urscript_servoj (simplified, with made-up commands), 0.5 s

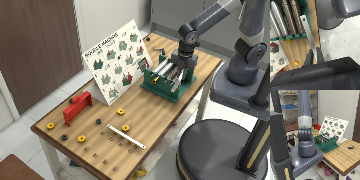R joints -47 18 107 0 54 134, 295 251 973, 0 1 -100, -100 -4 0, 13. Torso joints 505. Base. Camera 16 1198 1791, 35 -63 -69, -87 -49 1
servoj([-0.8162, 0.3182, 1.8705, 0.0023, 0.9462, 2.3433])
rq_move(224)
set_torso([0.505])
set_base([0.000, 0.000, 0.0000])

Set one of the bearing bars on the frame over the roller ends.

servoj([-0.4965, 0.2906, 1.9499, -0.0071, 0.8978, 1.3585])
rq_move(254)
